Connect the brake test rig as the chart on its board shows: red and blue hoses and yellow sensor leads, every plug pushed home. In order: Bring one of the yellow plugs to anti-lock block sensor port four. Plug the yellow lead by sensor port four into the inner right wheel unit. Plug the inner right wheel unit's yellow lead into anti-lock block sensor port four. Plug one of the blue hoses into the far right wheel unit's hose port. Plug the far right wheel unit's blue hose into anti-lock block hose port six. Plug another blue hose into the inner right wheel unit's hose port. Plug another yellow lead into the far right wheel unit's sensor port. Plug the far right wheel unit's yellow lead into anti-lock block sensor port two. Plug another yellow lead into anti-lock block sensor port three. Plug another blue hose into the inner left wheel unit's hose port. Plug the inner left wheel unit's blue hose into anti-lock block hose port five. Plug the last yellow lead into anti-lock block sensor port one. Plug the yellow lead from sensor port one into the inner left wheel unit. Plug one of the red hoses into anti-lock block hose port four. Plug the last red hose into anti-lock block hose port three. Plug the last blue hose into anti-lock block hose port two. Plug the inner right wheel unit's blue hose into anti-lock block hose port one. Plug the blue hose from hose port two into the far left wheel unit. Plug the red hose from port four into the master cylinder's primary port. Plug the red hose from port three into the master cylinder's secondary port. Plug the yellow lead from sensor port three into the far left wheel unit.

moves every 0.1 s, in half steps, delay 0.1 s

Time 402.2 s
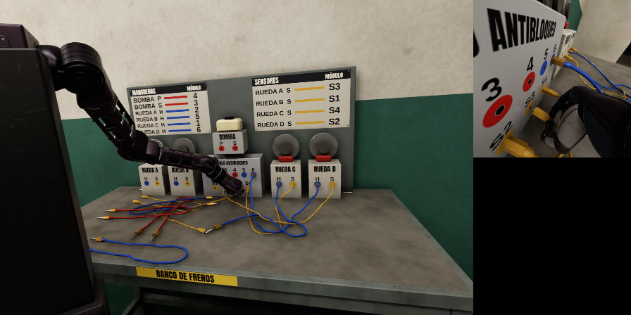C513 R494599508504589545597507477001t516527590i516543591m505537553r492535547l482535543e413533468

R501500502t500506497i501495497m500501499
R502500504t500505498i500496498
Rt501506497i501495497
R499498503t501508496i501493496
R499498503t502509496i502492495
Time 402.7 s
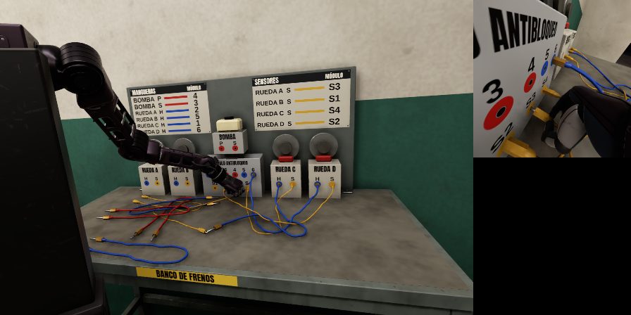C513 R495599509504589544597507477002t515527590i516544592m505538552r491536547l482535543e413532469

Rt502510495i502491494
R499498498t502512494i502490493
hold
R497500499
Ri502489493
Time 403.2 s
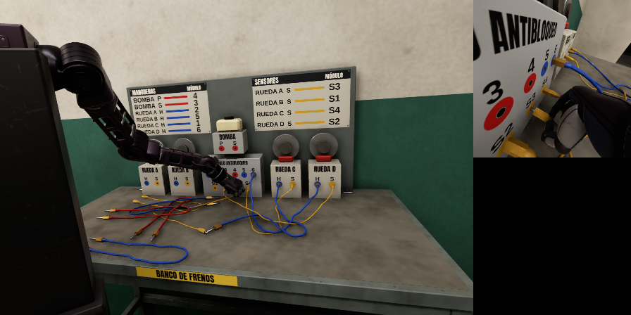C513 R495599509504589545597507477002t515527590i516544592m505538552r491536547l482535543e413532469

hold
hold
Ri502490493
R500496500t501506497i501495497
R500494500t501505498i501496498
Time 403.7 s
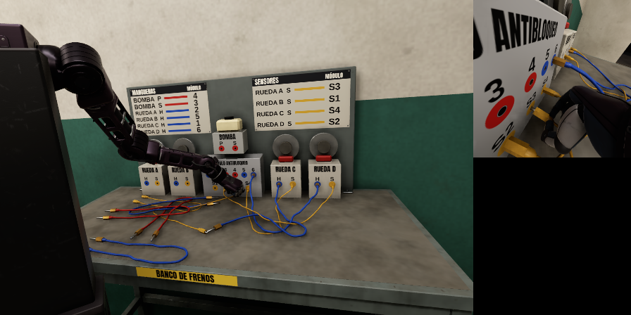C513 R494599509504589545597507477002t515527590i516544591m505538552r491536547l482535543e413532469

R498492501
R496492502t501506497i501494496
R497492503t501508496i501493495
Rt501509496i501492495
R499494503t502510495i502491494
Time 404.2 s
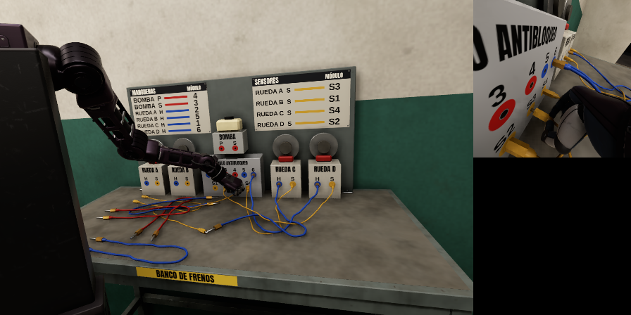C513 R494597509504589544597507477002t515527590i516544592m505538552r491536547l482535543e412532469

R499496503t502511495i502489493
Rt501512494i500488492
Rt502513494i502487492
hold
R499498503t502515493i503486490
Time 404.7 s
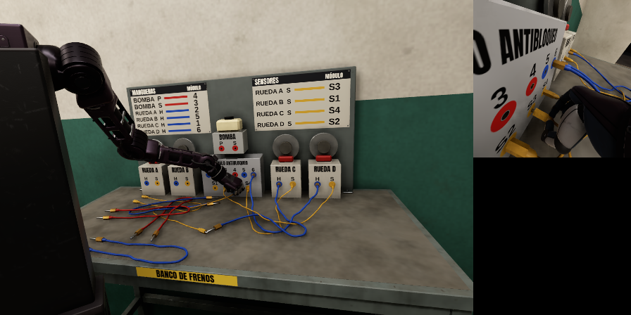C513 R494597509504590544597507477002t515527590i516544592m505538552r491536547l482535543e412532469

R500496506t502516492
Ri503485489
hold
hold
hold
